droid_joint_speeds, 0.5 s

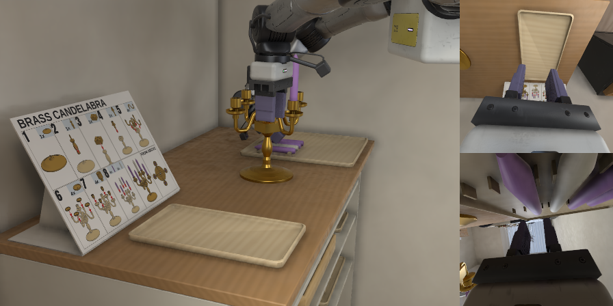R joints 63 56 -110 68 116 -89 23, 348 -458 922, -72 25 -64, -33 -94 0, 27. L joints 94 54 -110 128 81 -76 -132, 401 226 1132, 1 0 -100, 44 90 0, 38. Torso joints 524. Base. Camera 431 1236 1321, 5 -96 -26, -100 -5 1

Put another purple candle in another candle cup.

[-0.11, -0.09, 0.02, -0.18, 0.01, 0.04, -0.10, 0.72, 0.00, 0.00, 0.00, 0.00, 0.00, 0.00, 0.00, 0.59, 0.000, 0.000, 0.000, 0.000]
